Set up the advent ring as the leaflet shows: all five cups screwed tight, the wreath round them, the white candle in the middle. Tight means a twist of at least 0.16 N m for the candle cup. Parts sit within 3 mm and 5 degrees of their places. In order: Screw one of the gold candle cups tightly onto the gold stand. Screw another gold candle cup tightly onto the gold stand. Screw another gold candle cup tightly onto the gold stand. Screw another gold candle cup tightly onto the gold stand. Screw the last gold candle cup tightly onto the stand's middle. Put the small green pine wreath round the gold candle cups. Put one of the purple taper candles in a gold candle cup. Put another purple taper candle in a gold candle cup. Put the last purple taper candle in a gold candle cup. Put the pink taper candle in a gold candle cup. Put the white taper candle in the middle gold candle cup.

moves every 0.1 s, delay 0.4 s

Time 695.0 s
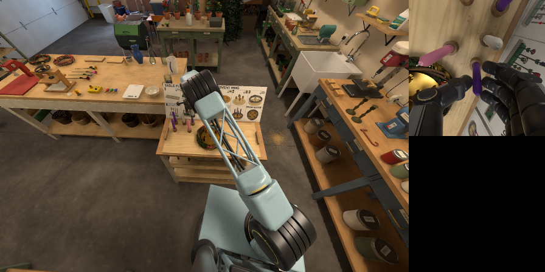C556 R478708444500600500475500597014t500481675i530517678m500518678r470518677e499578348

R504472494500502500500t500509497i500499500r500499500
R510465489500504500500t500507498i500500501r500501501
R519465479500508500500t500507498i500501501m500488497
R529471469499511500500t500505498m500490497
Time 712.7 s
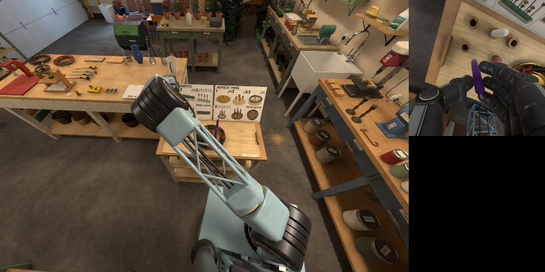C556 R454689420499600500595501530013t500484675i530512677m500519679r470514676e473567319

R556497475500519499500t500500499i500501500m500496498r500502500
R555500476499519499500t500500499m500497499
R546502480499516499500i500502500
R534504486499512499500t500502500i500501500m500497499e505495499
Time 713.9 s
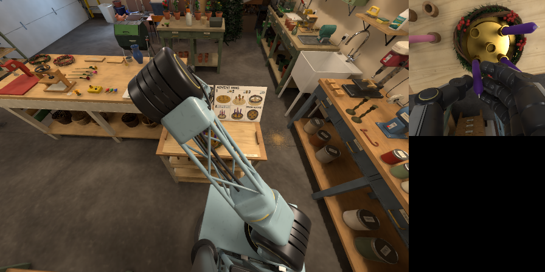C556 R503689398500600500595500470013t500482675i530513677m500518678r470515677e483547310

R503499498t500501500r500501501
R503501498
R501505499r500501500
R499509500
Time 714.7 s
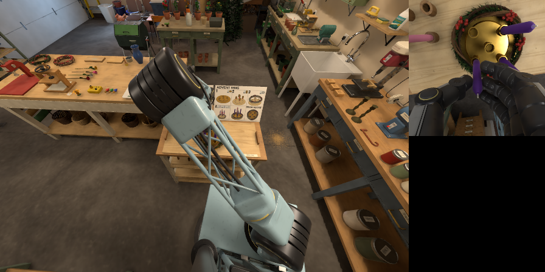C556 R504690397500600500596500470014t500481676i530514678m500518679r470516678e483547310

R498508500
hold
R500501500t500503499i500499500
Rt500504499i500498500m500496499r500499500
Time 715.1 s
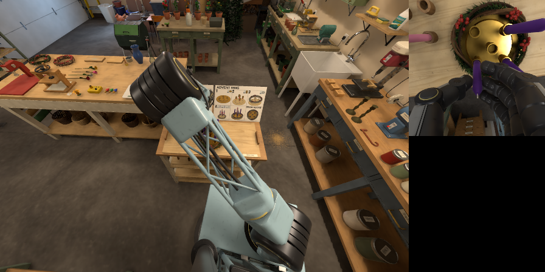C556 R503695397500600500596500470014t500481676i530514678m500518679r470516677e482549312

Rt500505499
Rt500504499
Rt500501500i500501500m500499500
Rt500499500m500500499r500501500
R501501500t500498500i500502500m500501500r500502500
R501500500t500498500i500502500
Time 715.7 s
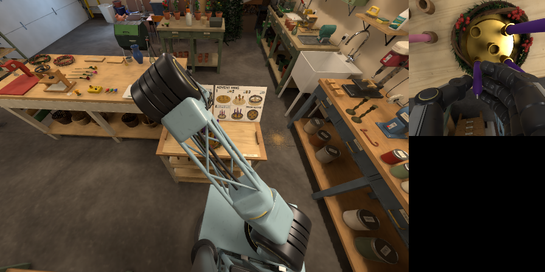C556 R502696397500600500596500470013t500482676i530513678m500518678r470515677e482551313

R501493500t500498500i500503500m500501500r500503500
R500483500t500496500i500504500m500503500r500504500
R498470502t500493500i500509500m500506500r500507500
R493461506t500490500i500512500m500509500r500510500
R484464514t500490500i500512501m500509500r500510501e498495491
R474476523e491508500
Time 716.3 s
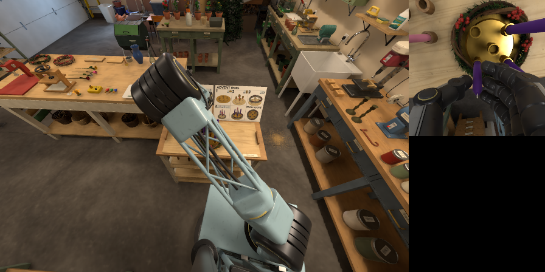C556 R503696397500600500596500470017t500480676i530515678m500520678r470517677e482550312

R463497532499500500500i500504500e486523512
R458513538r500502500e484535522
R457525538e483542526
R458529535e485543525
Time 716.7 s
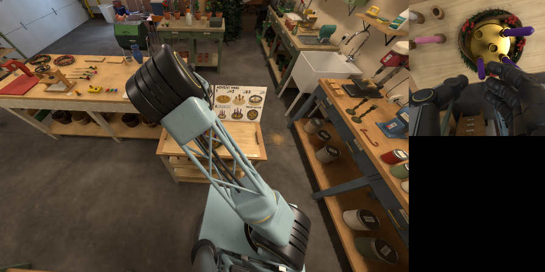C556 R499682400500600501595500470033t500471676i530526678m500528678r470526678e483545308

R465534527
R474537520
R485539513
R493537507
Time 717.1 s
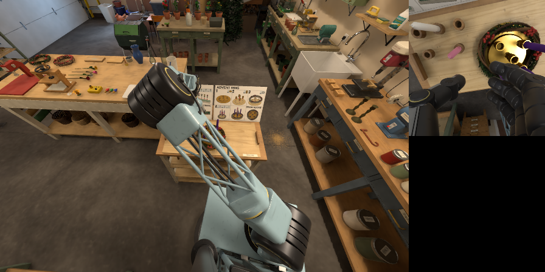C556 R483684414501600499595499470040t500467676i530530678m500531678r470530678e477558314

R499529502
R500519500
R501509500
hold
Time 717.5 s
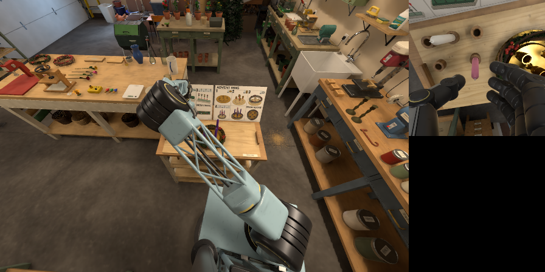C556 R472699424501600499596499471040t500467676i530530678m500531678r470530678e473573323

hold
hold
R502500499t500502500i500499500m500497500r500498500
R502500497t500505500i500495500m500494500r500495500
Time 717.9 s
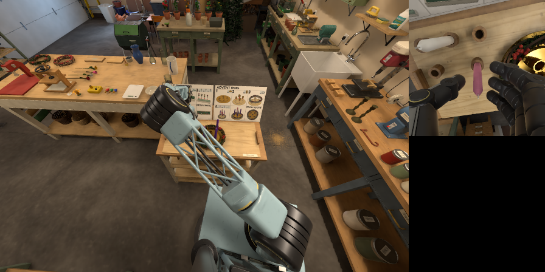C556 R471708424500600500596500470040t500467676i530530678m500531678r470530678e473578326

Rt500509500i500492500m500491500r500491500
Rt500511500i500489500m500489500r500489500
Rt500511500i500490500m500494500r500494500
Rt500505500i500495500m500494500r500495500
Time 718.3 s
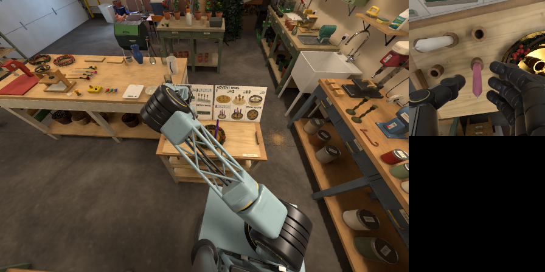C556 R472708424500600500595500470039t500468676i530530678m500530678r470530678e473578326

R501499500t500501500i500499500m500498500r500499500
Rt500504498i500498499m500495499r500496499
R501500500t500509497i500496499m500494498r500494499
R501499499t500511496i500494498m500493497r500493498
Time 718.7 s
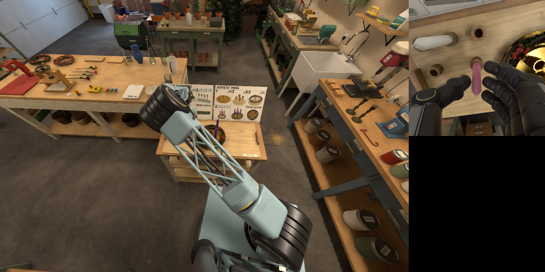C556 R472708423500600500596500470018t500479676i530519678m500520679r470520678e473578325

R501492499e498497496
R501482500m500492497
R505468500t500505498i500499500m500493498
R512459498t500503499r500501500
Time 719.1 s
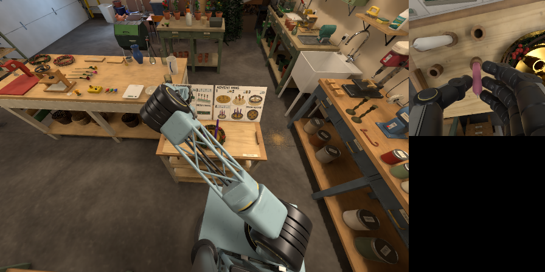C556 R472708424500600500596500470013t500481675i530517677m500517678r470517678e473578325

R527460496500501500500i500501501
R543469494500502500500t500502500r500501501e515472494
R556481492500503500500r500501501e518475498
R561490490499504500500t500501500i500501501m500494499e520478502
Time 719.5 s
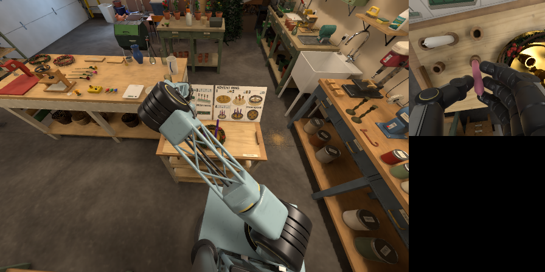C556 R474699423500600500595500470012t500484674i530513676m500519679r470512676e473574323

R555496491e518484505
R542500494499502500500i500501500r500501500
R524503497t500501500i500501500m500495498
R511504498500501499500t500501500m500496498
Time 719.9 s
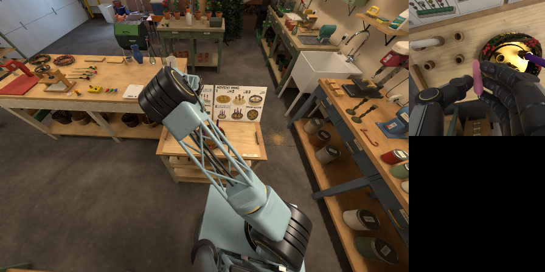C556 R492688420500600501595501467012t500483675i530513677m500518679r470514677e479561321

Rt500500499r500501501
Rt500500499i500501501
Rm500497499
Rt500502500i500501500m500496499
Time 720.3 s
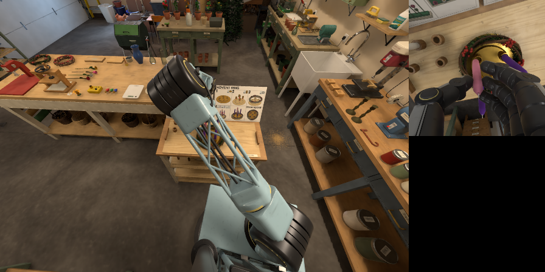C556 R507688418499600500594501465013t500482676i530515677m500518679r470514677e486556323

R500500500t500504499i500499499r500499499
R500502500
R501506501m500496499
R501509502
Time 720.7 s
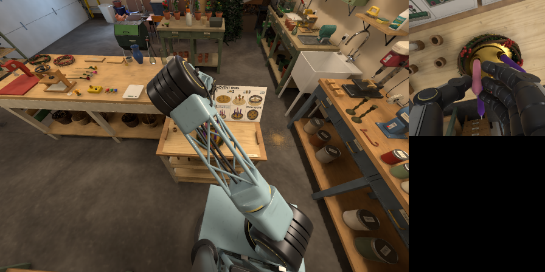C556 R507688418500600500593500464014t500480676i530516678m500517678r470515678e486557323

R501511502
R501512501t500502499
R500513500
R500512500
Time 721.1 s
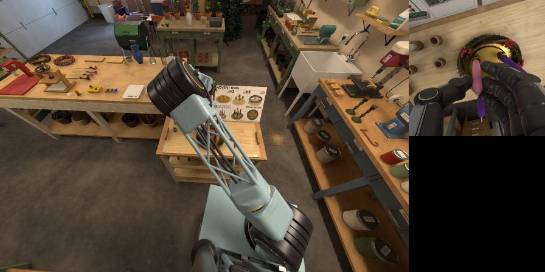C556 R507690418500600500593500464013t500481676i530515677m500517679r470514677e486557323

R500509500
R500505500t500503499
Rm500495498
hold
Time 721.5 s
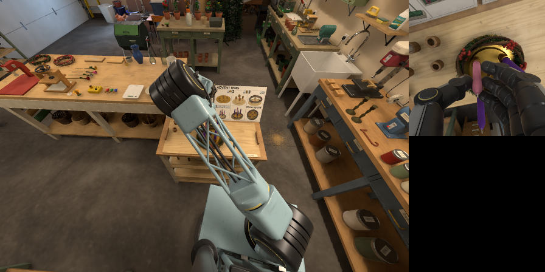C556 R507695419500600500593500464013t500481676i530515677m500517679r470514677e485560326

hold
R501500500t500501500m500498500
Rt500499500m500501500
R500500500500499500500i500501500m500501500r500501500
R500499500t500499500m500501500
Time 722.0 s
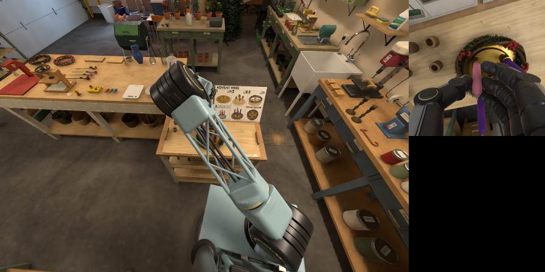C556 R507697419500600500593500464011t500482675i530515677m500516678r470514677e485561327

R500493500t500499500i500502500m500501500r500502500
R500485500t500498500i500502500m500502500r500502500
R499472501t500494500i500506500m500506500r500506500e500489490
R496463502500501500500t500491500i500509501m500509500r500510501
R486464507500503500500t500489500i500512501m500510500r500513501
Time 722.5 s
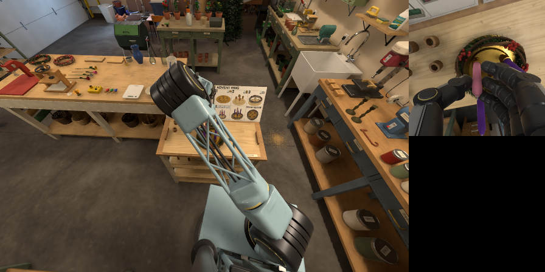C556 R507697419500600500594500465014t500480676i530515677m500518678r470515677e485561327

R476472513499505500500i500510500
R463489519499508500500r500506500
R455504524500510500500i500503500
R451517525500510500500e481538512
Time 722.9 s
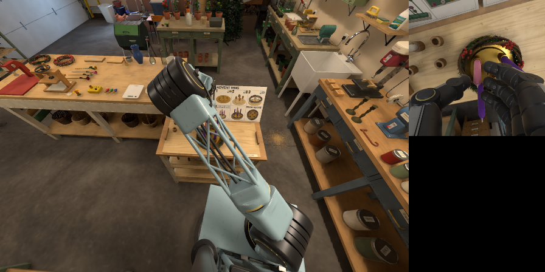C556 R506687419500600500594500465024t500476676i530520678m500523679r470520677e486557323

R452522526500510500500r500501500e482543515
R452523526500510500500
R451522526501510501500
R454522525501510501500
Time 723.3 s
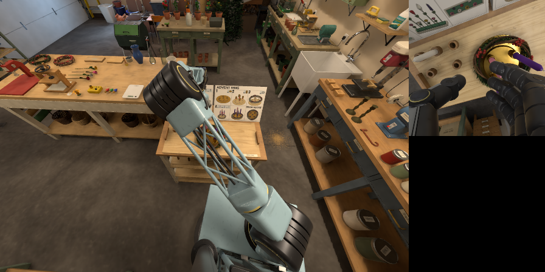C556 R493680427500600500589500455039t500468676i530530678m500530679r470530678e482561323

R459524523501509501500
R472529517501506501500
R485531510501503502500
R495525504501502502500e498519505
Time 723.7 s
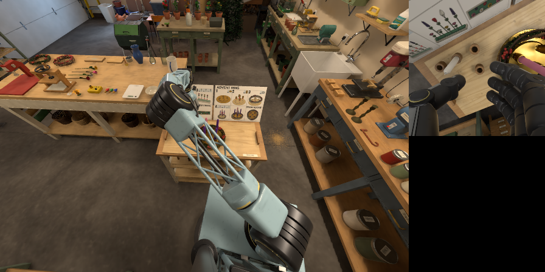C556 R472689437501600499582499443039t500468676i530531678m500530679r470530678e476579330

R498517501
R499509499
hold
hold
